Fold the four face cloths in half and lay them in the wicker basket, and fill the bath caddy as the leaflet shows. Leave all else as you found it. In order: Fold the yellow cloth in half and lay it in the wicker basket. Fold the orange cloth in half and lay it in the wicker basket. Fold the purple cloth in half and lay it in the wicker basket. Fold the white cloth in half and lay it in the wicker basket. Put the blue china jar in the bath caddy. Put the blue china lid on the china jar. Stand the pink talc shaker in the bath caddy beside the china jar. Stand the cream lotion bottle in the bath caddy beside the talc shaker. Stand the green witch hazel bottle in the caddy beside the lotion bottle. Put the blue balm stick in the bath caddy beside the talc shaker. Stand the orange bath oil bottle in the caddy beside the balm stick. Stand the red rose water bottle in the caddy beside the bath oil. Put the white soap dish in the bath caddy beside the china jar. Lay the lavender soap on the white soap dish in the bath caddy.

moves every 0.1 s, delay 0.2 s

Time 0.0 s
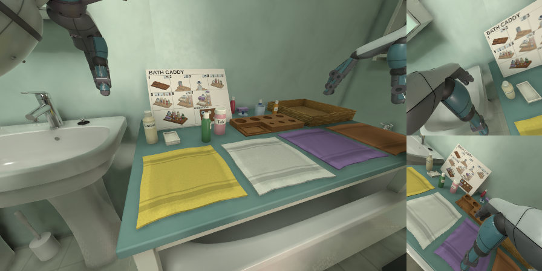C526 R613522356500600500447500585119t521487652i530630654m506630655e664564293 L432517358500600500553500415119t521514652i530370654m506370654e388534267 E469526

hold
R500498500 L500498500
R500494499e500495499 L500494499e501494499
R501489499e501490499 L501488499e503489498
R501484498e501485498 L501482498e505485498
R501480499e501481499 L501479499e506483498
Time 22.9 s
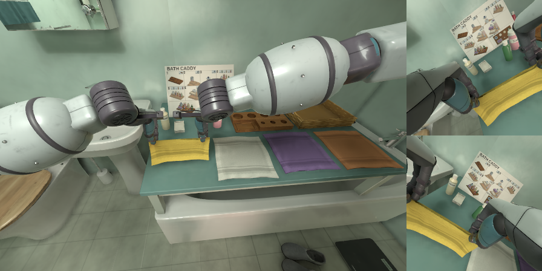C541 R502602361500600502491498600000t522545653i529564655m507562653e614511318 L453601357500600502509502400000t521455653i528435655m506436654e357570272 E494541

hold
hold
hold
hold
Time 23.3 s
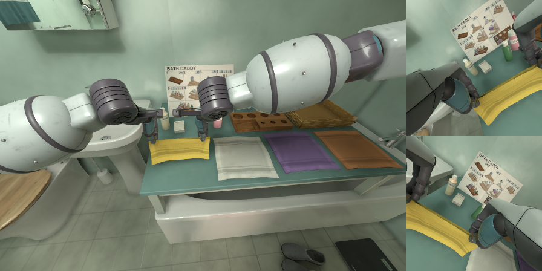C541 R502601361500600502491498600000t522545653i529564655m507562653e614511317 L453601357500600501509501400000t521455653i528435655m506436654e357570272 E494541

hold
hold
hold
hold
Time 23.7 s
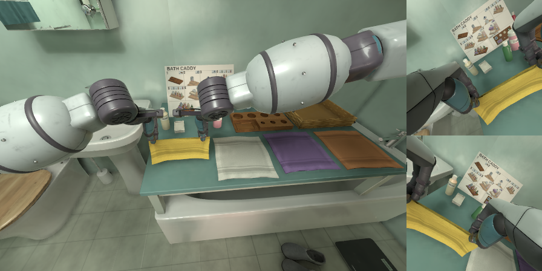C541 R502601361500600502491498600000t522545653i529564655m507562653e614511317 L453601357500600501509501400000t521455653i528435655m506436654e357570272 E494541

hold
hold
hold
hold
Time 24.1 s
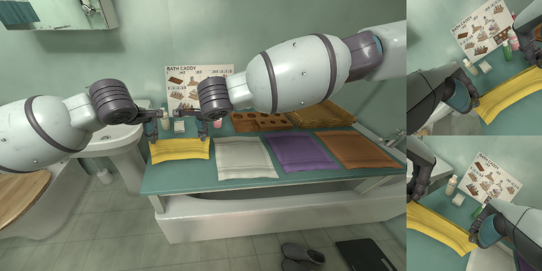C541 R502601361500600502491498600000t522545653i529564655m507562653e614511317 L453601357500600501509501400000t521455653i528435655m506436654e357570272 E494541

hold
hold
hold
hold
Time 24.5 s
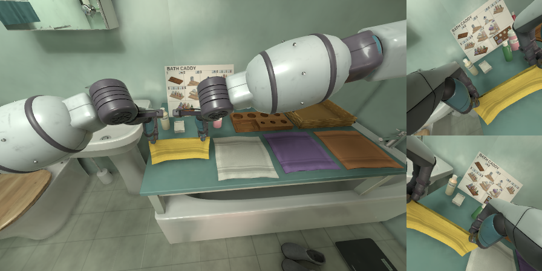C541 R502601361500600502491498600000t522545653i529564655m507562653e614511317 L453601357500600501509501400000t521455653i528435655m506436654e357570272 E494541

hold
hold
hold
hold
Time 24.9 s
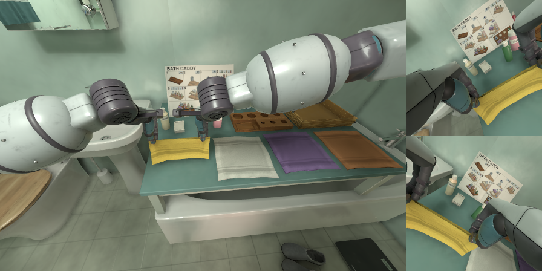C541 R502601361500600502491498600000t522545653i529564655m507562653e614511317 L453601357500600501509501400000t521455653i528435655m506436654e357570272 E494541

hold
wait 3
R500495501 L499495501501500500500
R500489501501500500500 L498489502502500500500
R500482502503500500500 L498482502503500501500
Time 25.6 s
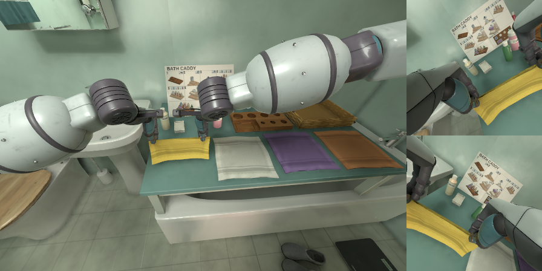C541 R502601361500600502491498600000t522545653i529564655m507562653e614511317 L453601357500600501509501400000t521455653i528435655m506436654e357570272 E494541

R500478502503500500500e504491495 L499477502503500501500
R500475503503500500500m500490495e504492495 L500475502503500501500
R500476503503500500500 L501476502503500500500
R500480503 L500480502503500500500
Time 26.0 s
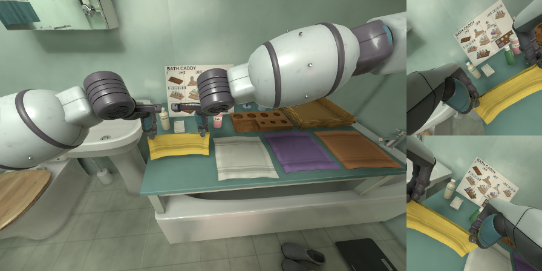C541 R502594362499600505491495599000t522545653i529564655m507562653e614507316 L452594358499600505509505401000t521455653i528435655m506436654e357568273 E494541

R500487502502500500500t504535485 L499485501
R500493501i499474488 L499492500
hold
hold
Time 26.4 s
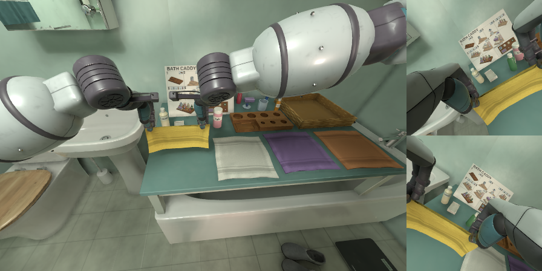C541 R501586363499600508491492599000t522545653i529564655m506562653e615504314 L452586359499600509509509401000t521454653i528435655m506436654e357565274 E494541

hold
Rm501490495
L500500500 B500499500
B500496500
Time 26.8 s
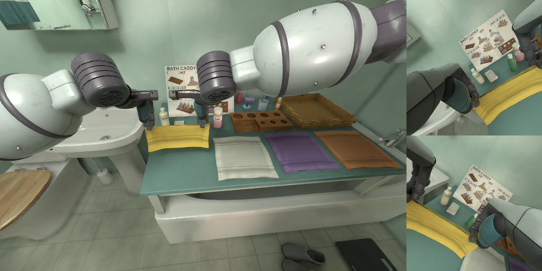C541 R501586364499600509491491599000t522545653i529564655m506562653e615504314 L452585359499600509509509401000t521454653i528435655m506436654e357565274 E494541

Rt504536485 B501492500
B501488500
B502484499
Rm502490495 B502481499
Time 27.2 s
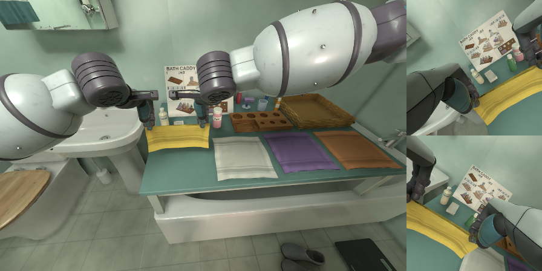C541 R501586364499600509491491599000t522545653i529563655m505561653e616504314 L452585359500600509509509401000t521454653i528435655m506436654e358565274 E494541

Rt504536484 B502478499
B502476499
B502473499
B502470499
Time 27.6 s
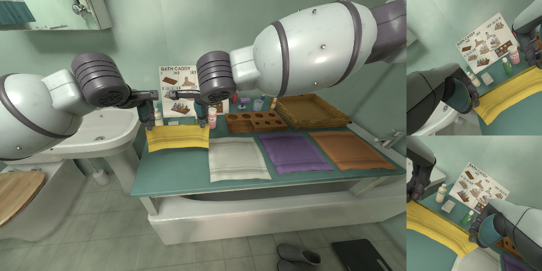C541 R501586364499600509491491599000t522546654i529564655m506561654e617504314 L452585359499600509509509401000t521454653i528435655m506436654e358565274 E494541

B503468499
B503466499
B503464499
B503463499
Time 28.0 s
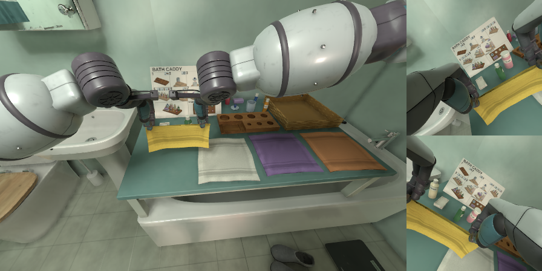C541 R501586364499600509491491599000t522546654i529564655m507561654e617504314 L452585359499600509509509401000t521454653i528435655m506436654e359565275 E494541

B504462499
B504461499
B504460499
B503460499
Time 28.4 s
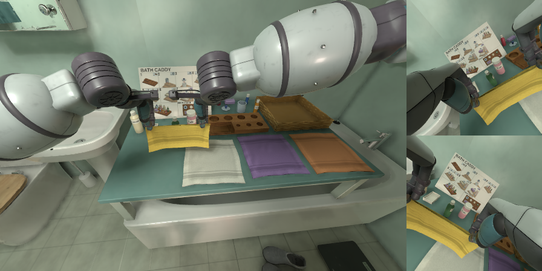C541 R501586364499600509491491599000t522546654i529564655m507561654e615504314 L452585359499600509509509401000t521454653i528435655m506436654e357565274 E494541

B503460499
B503460499
B504461498
B504462498
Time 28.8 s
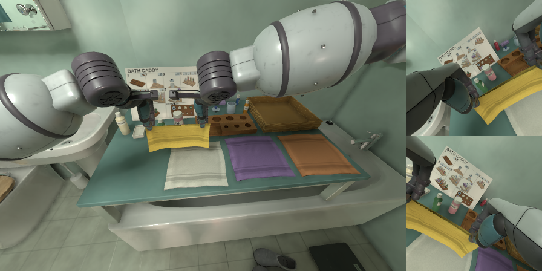C541 R501586363499600509491491599000t522546654i529564655m507561654e617504314 L452585359499600509509509401000t521454653i528435655m506436654e359565274 E494541

B503464499
B503466499
B503468499
B503470499
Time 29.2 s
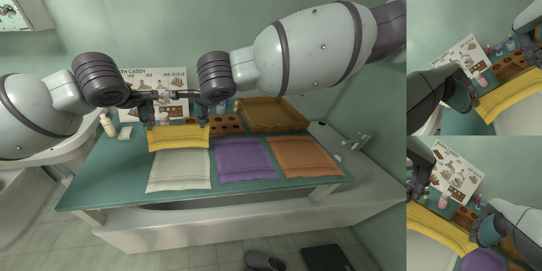C541 R501586363499600509491491599000t522546654i529564655m507561654e615504314 L452585359499600509509509401000t521454653i528435655m506436654e357565274 E494541

B502472499
B502474499
B502477500
B502481500
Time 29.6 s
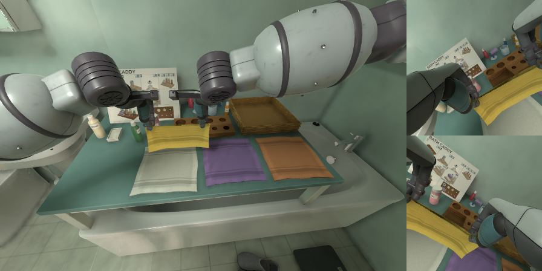C541 R501586363499600509491491599000t522546654i529564655m507561654e615504314 L452585359499600509509509401000t521454653i528435655m506436654e357565274 E494541

B501484499
B501488499
B501491500
B501495500
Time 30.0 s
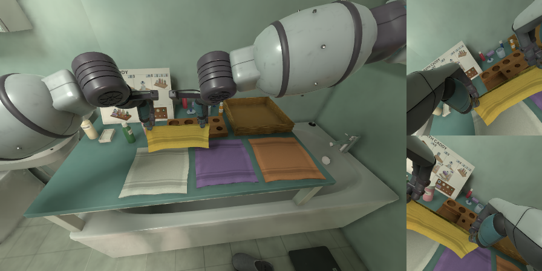C541 R501586363499600509491491599000t522546654i529564655m507561654e615504314 L452585359499600509509509401000t521454653i528435655m506436654e357565274 E494541

hold
B500499500
B500498500
B500497500
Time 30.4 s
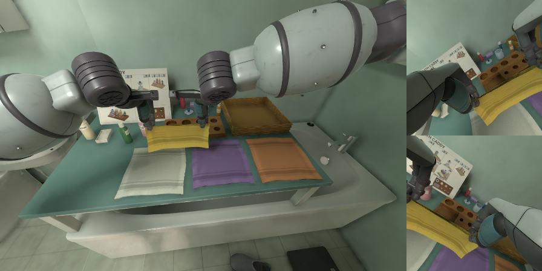C541 R501586364499600509491491599000t522546654i529564655m507561654e615504314 L452585359499600509509509401000t521454653i528435655m506436654e357565274 E494541

B500497500
B500496500
B501495500
B501494500
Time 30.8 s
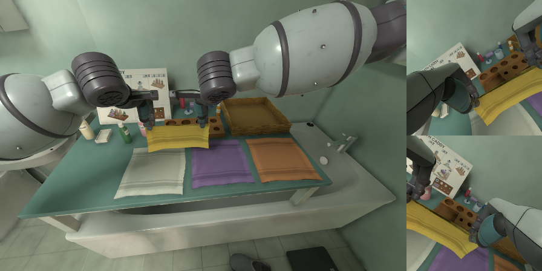C541 R501586364499600509491491599000t522546654i529564655m507561654e615504314 L452585359499600509509509401000t521454653i528435655m506436654e357565274 E494541

B501493500
B500492499
B500492499
B501491500
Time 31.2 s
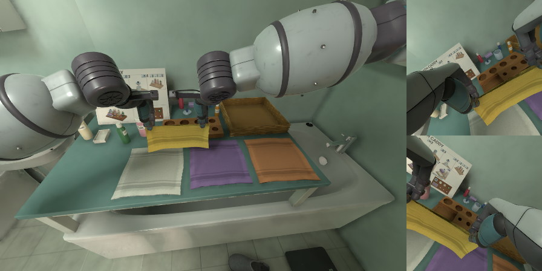C541 R501586364499600509491491599000t522546654i529564655m507561654e615504314 L452585359499600509509509401000t521454653i528435655m506436654e357565274 E494541

B501490500
B501490500
B501490500
B501490500
